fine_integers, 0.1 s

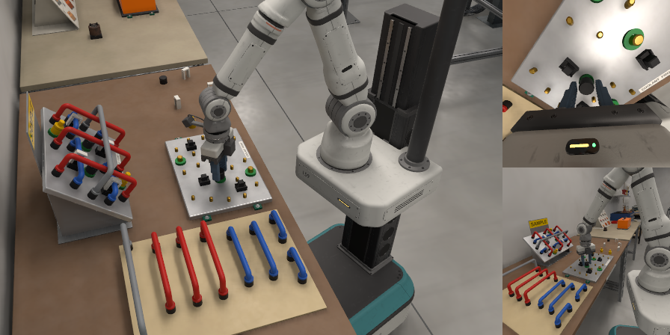R 417 -136 40, -1 1 -100, -87 -50 1, 35. Base. Camera 1025 784 978, -47 -60 -64, -79 62 0
41703,-13612,4002,-27213,15687,199,3529,0,0,0

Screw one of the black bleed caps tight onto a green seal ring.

41715,-13653,3932,-30174,8860,176,3529,-6,1,0
